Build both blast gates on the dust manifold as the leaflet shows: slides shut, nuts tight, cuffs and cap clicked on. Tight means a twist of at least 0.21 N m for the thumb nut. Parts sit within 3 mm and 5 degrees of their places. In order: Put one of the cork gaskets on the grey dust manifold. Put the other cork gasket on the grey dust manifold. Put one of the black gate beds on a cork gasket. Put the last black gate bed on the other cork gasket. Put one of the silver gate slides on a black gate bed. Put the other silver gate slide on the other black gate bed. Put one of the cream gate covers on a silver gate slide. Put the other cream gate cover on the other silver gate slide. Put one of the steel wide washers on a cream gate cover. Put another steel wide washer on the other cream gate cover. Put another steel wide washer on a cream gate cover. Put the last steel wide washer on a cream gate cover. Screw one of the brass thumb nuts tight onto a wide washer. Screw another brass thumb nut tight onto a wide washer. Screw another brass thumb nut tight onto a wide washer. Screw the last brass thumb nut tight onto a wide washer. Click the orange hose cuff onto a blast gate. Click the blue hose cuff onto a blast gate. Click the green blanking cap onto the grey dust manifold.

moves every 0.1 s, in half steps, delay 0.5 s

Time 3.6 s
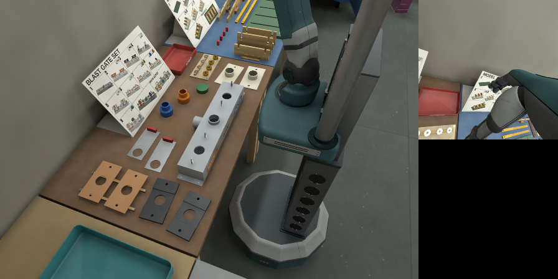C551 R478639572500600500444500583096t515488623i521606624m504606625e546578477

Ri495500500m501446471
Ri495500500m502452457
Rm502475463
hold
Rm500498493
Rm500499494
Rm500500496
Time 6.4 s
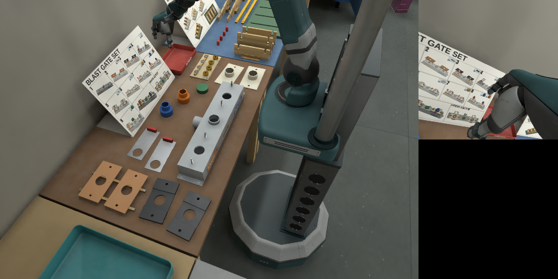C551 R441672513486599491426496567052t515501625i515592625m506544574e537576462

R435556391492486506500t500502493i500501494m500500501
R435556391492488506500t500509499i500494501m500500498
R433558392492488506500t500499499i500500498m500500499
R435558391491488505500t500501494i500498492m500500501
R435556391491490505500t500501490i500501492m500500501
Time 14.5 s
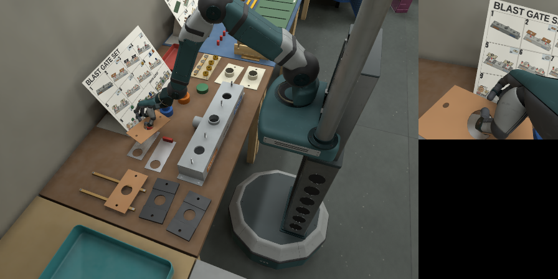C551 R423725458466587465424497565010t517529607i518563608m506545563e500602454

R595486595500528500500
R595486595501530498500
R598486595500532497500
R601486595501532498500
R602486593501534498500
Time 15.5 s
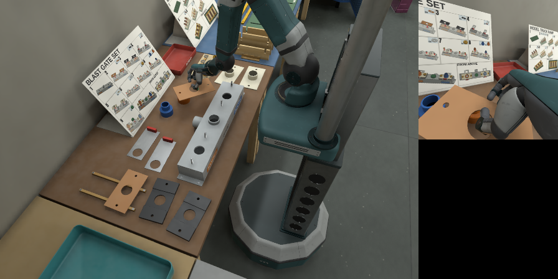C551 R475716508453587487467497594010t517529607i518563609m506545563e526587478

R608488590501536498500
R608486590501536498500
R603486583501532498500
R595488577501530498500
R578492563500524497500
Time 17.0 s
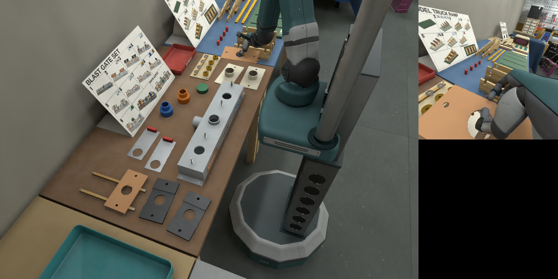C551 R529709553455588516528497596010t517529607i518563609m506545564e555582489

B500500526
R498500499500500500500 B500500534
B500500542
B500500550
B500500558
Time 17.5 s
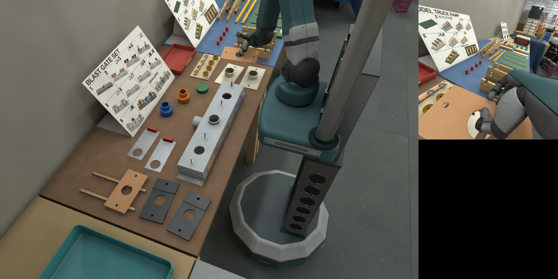C551 R526709552454588515526497597010t517529607i518563608m506544567e554582489

B500500564
R498498499 B500500569
B500500573
B500500577
B500500581
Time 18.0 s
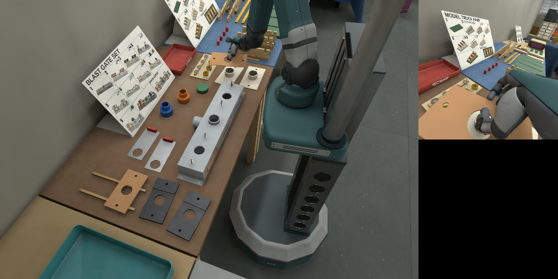C551 R509709541453588508510497599010t517529607i518563608m506544567e546582484

B500500584
B500500585
B500500585
B500500584
B500500583
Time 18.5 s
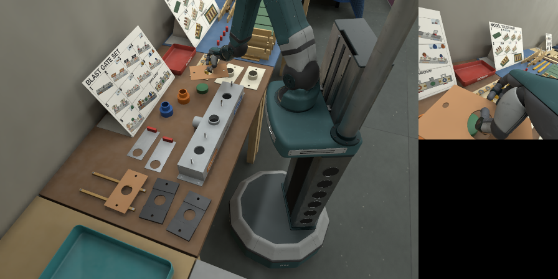C551 R484709518452588494482497598010t517529607i518563608m506544567e535582472

B500500581
B500500578
B500500573
B500500567
B500500561
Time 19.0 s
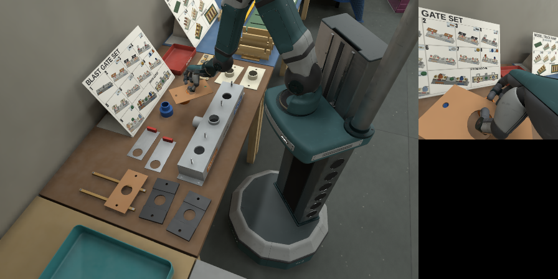C551 R464709484456588480453497588010t517529607i518563608m506544567e527582457

R500500500 B500500555
B500500547
B500500540
R500500500 B500500531
B500500522
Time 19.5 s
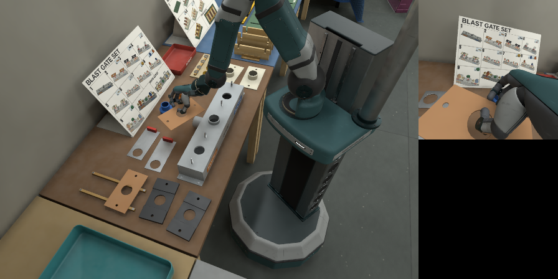C551 R457709455462588470434497575010t517529607i518563608m506544567e525582445

R499500502 B500500514
hold
B495500502
B488500502
R503498503 B479500505
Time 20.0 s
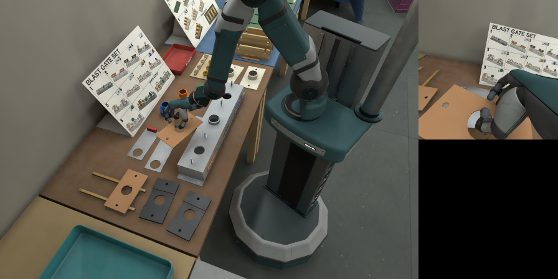C551 R456709436467588465423497563010t517529607i518563608m506544567e525582435

R503498503 B471500509
B463500511
B455499513
B448499515
B444499516
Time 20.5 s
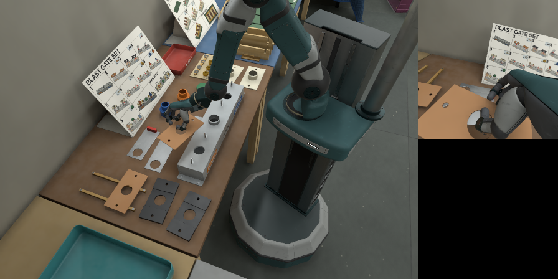C551 R459709437468588464422497562010t517529607i518563608m506544567e528582437

B439499517
B434499519
B430499519
B428499521
B427498521
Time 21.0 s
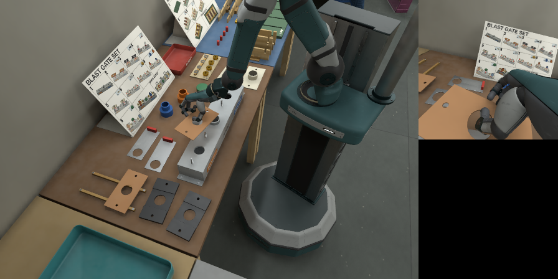C551 R474709447469588463419496559010t517529607i518563608m506544567e541582448

B428498521
B428499520
B430499519
B432499520
B437499519
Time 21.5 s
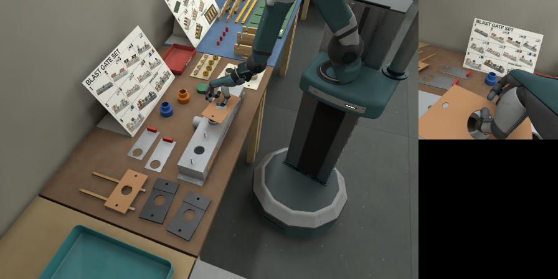C551 R500709468473588461415496552010t517529607i518563608m506544567e568582477

B440499517
B447499515
B453499513
B461499511
B468500508
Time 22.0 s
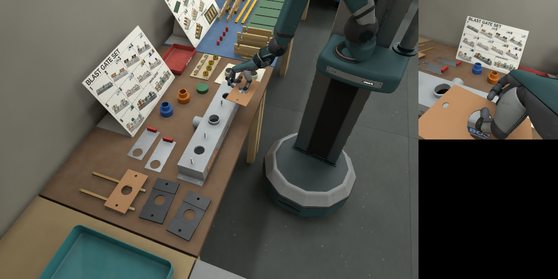C551 R523709489475588459411496545010t517529607i518563608m506544567e590582503

B475500506
B484500505
B493500503
hold
hold
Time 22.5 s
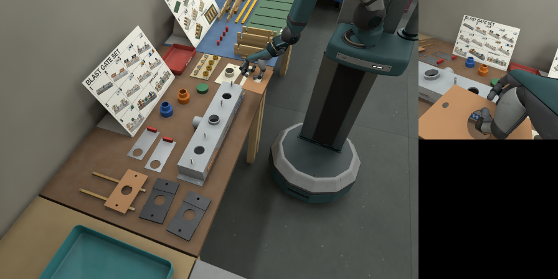C551 R536709504477588458409496541010t517529607i518563608m506544567e603582520

hold
hold
hold
R481502497
R463504495501500498500
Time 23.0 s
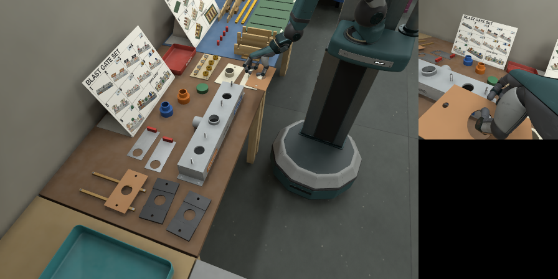C551 R539709506478588457409496541010t517529607i518563608m506544567e605582523

R435508490503498497500
R414510488504498495500
R395512485502498494500t500502498m500500501
R388512485502498494500t501503498
R394514487503498497500m500500499
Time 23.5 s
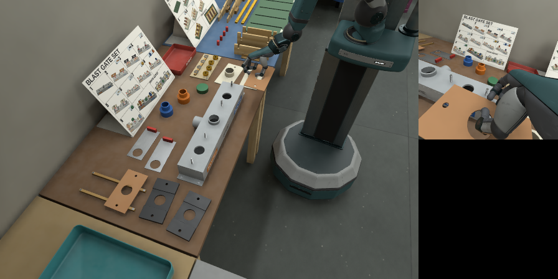C551 R535710506478588458409497540010t517529607i518563608m506544567e604583523

R410516490503498497500t501504498i501495498m500501498
R437520494t500504498i501494498m500500497
R463518498m500501497
R484512500500500500500i501494497
R494504501t499503498i500495498
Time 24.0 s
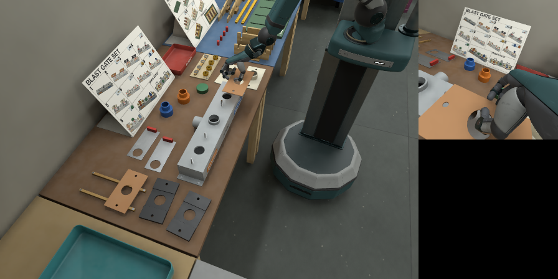C551 R509713502483590459408500538010t518529607i518563608m506544567e592593521

Rt499502498i500497498m500500501
Rm500499502
Ri501496498m500499503
Rt500501499m500499503
R502504501500500503500
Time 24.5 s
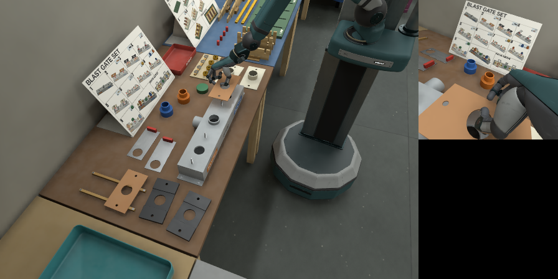C551 R500717501485590460408502538010t518529607i518563609m506545563e586599521

R503512503502498504500
R503518503503496505500
R502520501
R500522500
R500528500
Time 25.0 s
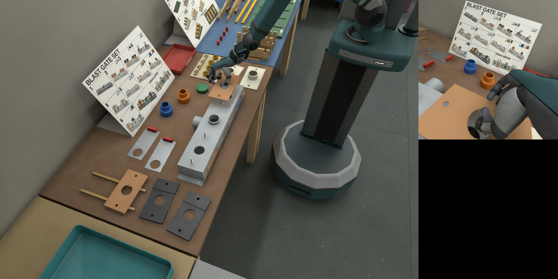C551 R500717501484590460408501538009t518529607i518563608m506544567e586599521

R500534500
R500532500
R500524500
hold
R503520503t499502500i501496499m500500499
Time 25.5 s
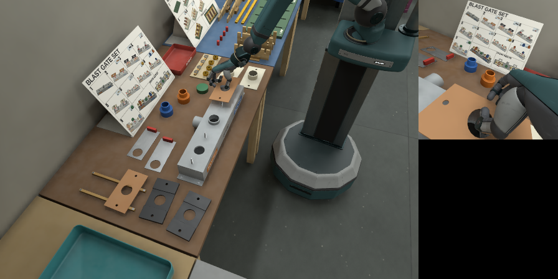C551 R500723501483591461407498536009t518529606i518563608m506544567e583603521

hold
Rt499503499i501495498m500501498
R504508508t499503499m500501498
R502486510m500501497
R501466511
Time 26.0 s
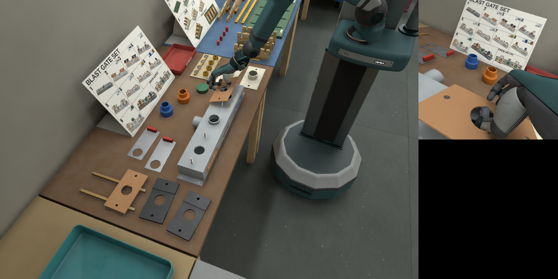C551 R499726501484591461407499536008t519530605i518562608m506544567e582605520

R501452511t499502500
R501460508t499500500i500495498
Rt500499500i500496498m500499502
R497496503m500499503
R499500502t500501499m500499503
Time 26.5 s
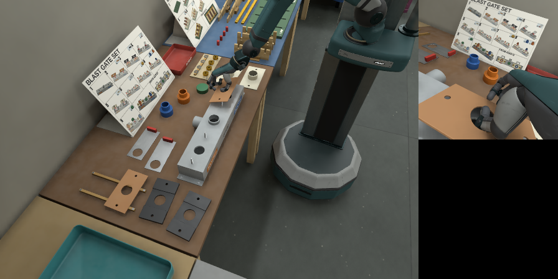C551 R500722500484591461407499536008t518531606i518563609m506545564e584602520

Rm500500502
R506494505500502500500
R517482517
R525472529500504500500
R528470532500506500500
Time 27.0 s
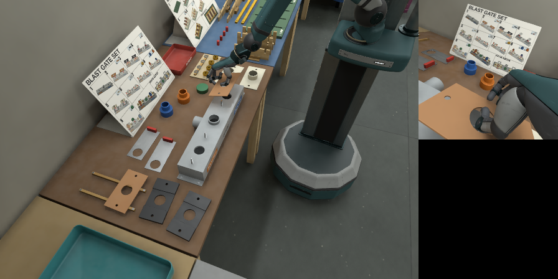C551 R500717502483591461407498536009t518529606i518563609m506544566e586599521

R522476524
R510488513
Rm500500501
hold
hold
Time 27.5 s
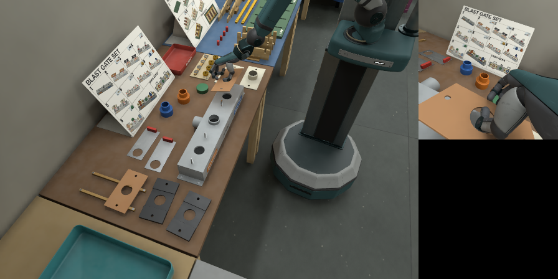C551 R504713507482590462408498539009t518530606i518563609m506544567e591594523

B504500499
B517500495
B533500490
B545499487
B547499487
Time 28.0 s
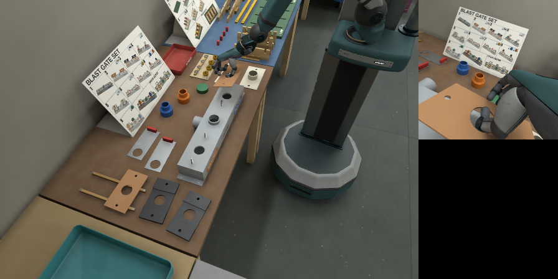C551 R506711508481591462408498540009t518530606i518563609m506544568e592592524

B540500489
B526500494
hold
hold
hold
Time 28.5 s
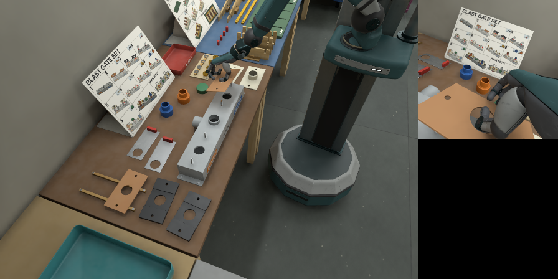C551 R496711499480591463410498543009t518530606i518563609m506544568e583592512

hold
hold
hold
hold
hold
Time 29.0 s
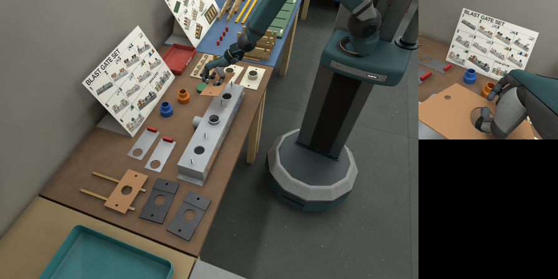C551 R492711496480591463410498544009t518530606i518563609m506544568e579592507

R505502504503498505500
R511506509505496512500
R518510513510492519500
R524514515513490522500
R524518518514490524500
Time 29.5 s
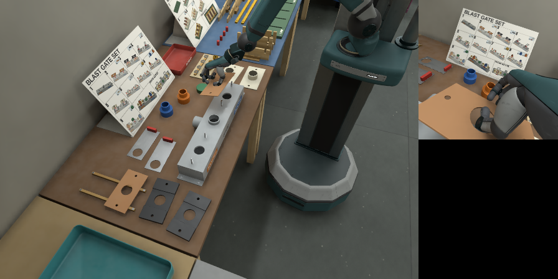C551 R492711495480591463410498544009t518530606i518563609m506544568e579592507

R524520518514492524500
R518520513510494519500
R512518507507496511500
R507512504503498505500
hold
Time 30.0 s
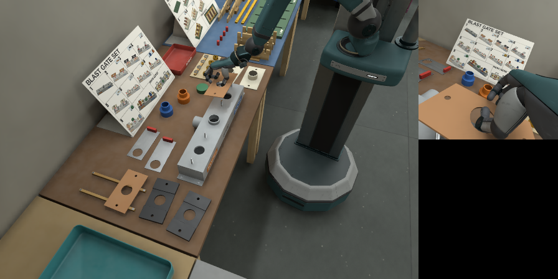C551 R497714499467590470409479537009t518530606i518563609m506544568e578594508

hold
hold
R499510502
R499518502
R499520502
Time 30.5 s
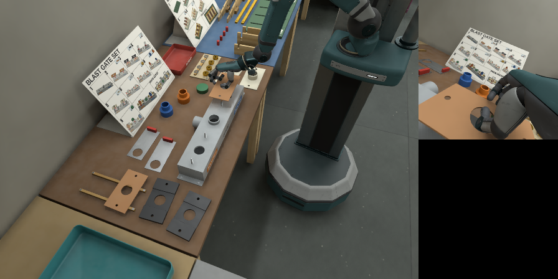C551 R499717501459588474411468532009t518530606i518563609m506544568e574598509

R499520502
R500524500
R500530500
R502540501500500500500
R503548500t499501500i500496499m500500499
R503548503t499502499m500500498
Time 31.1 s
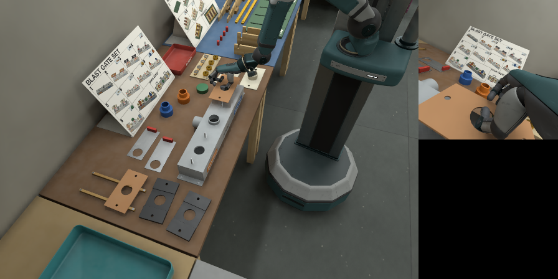C551 R499721501459588474411468533009t518530606i518563609m506544568e572601509

Rt500503499i501496499m500500497
Rt499502501i501496499
R498500499500500500500m500501498
Rt498503500i500497499m500501498
R498500499500500500500t498503500i500497500
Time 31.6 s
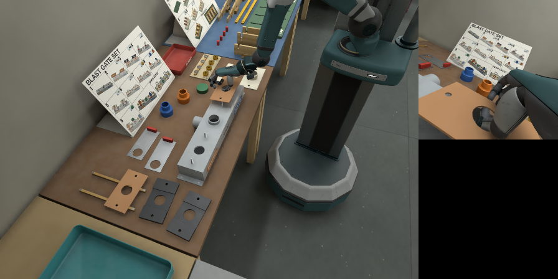C551 R499727500461588474410470532005t518532604i518560607m506544567e568606509

Rt499503500i500497500
Rt499503500i500497500
Rt500503500
Rt500503499i500497499
Rt500503499
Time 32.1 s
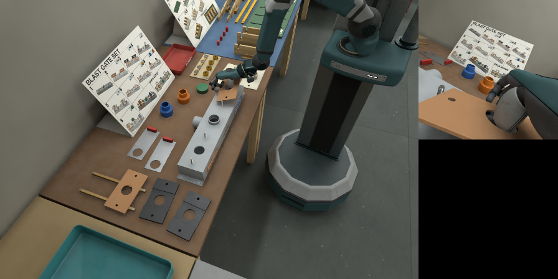C551 R499727500461588474410470532000t519535604i519555606m506545563e568606509

Ri500498500
R500498500t500501500i500502501m500500502
Rt500497501i499506501m500499505
Rt500496502i499508502m500498510
Rt500496501m500499509
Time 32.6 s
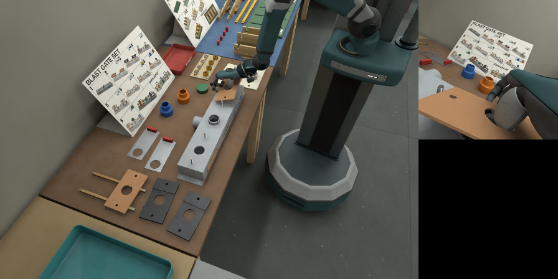C551 R499727501460588474411469533000t518538605i519551606m506545563e568606509

Rt500497501m500500507
Rt500492502i499507500m500500505
R500500500t500491502m500500505
Rt499491502m500500502
Rt499493501
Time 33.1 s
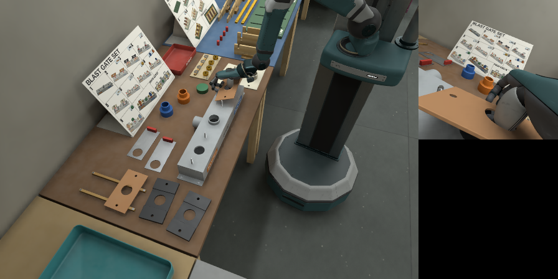C551 R499727501460588474411469532000t518536606i519558608m506544570e568605509

Rt498489500i499505500m500500499
Rt498488500m500500498
R503502500t498489500
Rt499492500
R500500500t500493500i500503500
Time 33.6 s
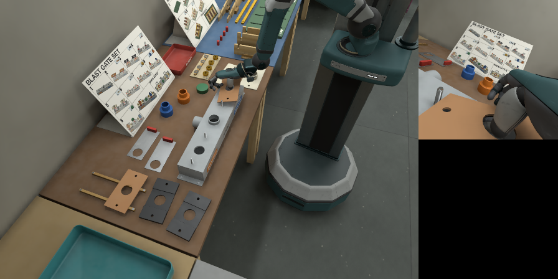C551 R499727501460588474411469533010t518529606i518565608m506544577e569605509

R499488502
R499468502
R500438500t500502500
R501422498t500504500
R500430500t500505500
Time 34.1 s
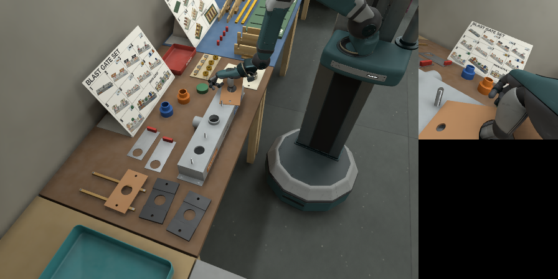C551 R499726500461588474410470533024t517518606i517570608m506544575e569605509

R500452500t500504499
R498476499t500503500
R498492499t500502499
hold
R500500500
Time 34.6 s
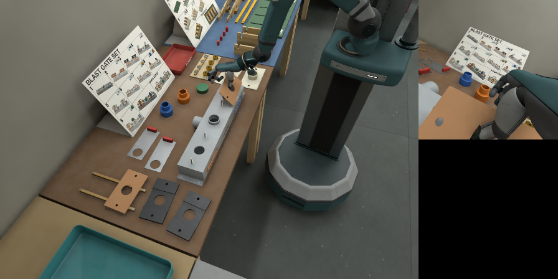C551 R499713501460588474411469533025t517518607i517573608m506544575e578594509

hold
R500496500
R500484500
R500470500t499500500
R500456500
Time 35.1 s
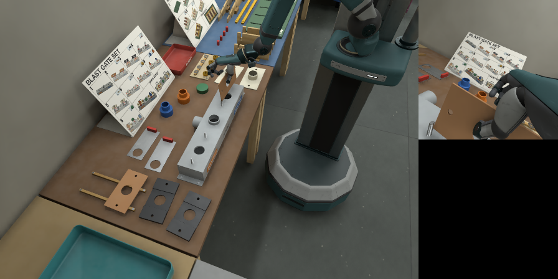C551 R499709501460588474411469533021t517522606i517573608m506544575e581591509

R501452498
R500458500
R500472500
R500486500
hold
